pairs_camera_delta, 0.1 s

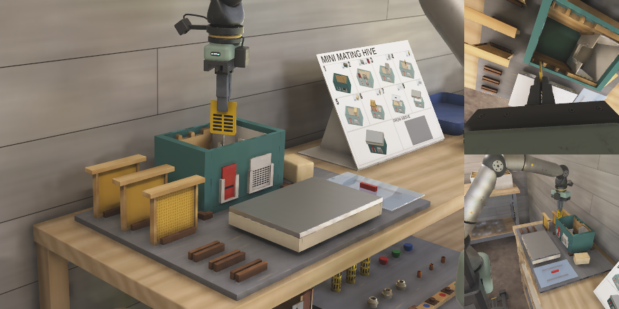R -17 -96 1383, -3 95 30, 29 -28 92, 2. Base. Camera 554, 3 -95 -30

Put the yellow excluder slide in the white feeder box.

position x=+4 y=-8 z=+36 rotation rx=-0.2 ry=+8.6 rz=+2.7 grip=-2
